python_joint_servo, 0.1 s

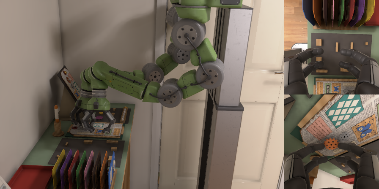R joints -16 -2 42 58 42 -101 -97, 546 -12 25, 18 25 -95, -81 58 0, 30, tips 18 -23 131, 18 22 131, -18 17 129, -18 -18 129. L joints -15 -33 76 63 106 142 -47, 425 186 104, 0 31 -95, 100 0 0, 37, tips 18 27 130, 18 -26 131, -18 -26 131, -18 26 131. Torso joints 732. Base. Camera 214 1317 727, 3 -93 -37, -100 -4 2
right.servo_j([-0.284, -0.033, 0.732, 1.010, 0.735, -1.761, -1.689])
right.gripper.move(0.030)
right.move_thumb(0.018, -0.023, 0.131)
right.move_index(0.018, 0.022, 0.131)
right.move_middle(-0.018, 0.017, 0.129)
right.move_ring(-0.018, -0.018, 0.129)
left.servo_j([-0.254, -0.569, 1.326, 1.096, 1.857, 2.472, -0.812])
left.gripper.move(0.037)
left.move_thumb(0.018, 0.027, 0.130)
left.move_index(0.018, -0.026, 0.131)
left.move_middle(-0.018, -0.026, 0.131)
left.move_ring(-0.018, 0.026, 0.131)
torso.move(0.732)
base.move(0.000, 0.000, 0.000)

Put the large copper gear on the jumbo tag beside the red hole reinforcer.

right.servo_j([-0.301, 0.012, 0.692, 0.972, 0.711, -1.705, -1.695])
right.gripper.move(0.015)
right.move_thumb(0.018, -0.021, 0.130)
right.move_index(0.018, 0.018, 0.129)
right.move_ring(-0.018, -0.017, 0.129)
left.move_thumb(0.018, 0.026, 0.130)
left.move_index(0.018, -0.027, 0.131)
left.move_middle(-0.018, -0.027, 0.131)
left.move_ring(-0.018, 0.027, 0.131)
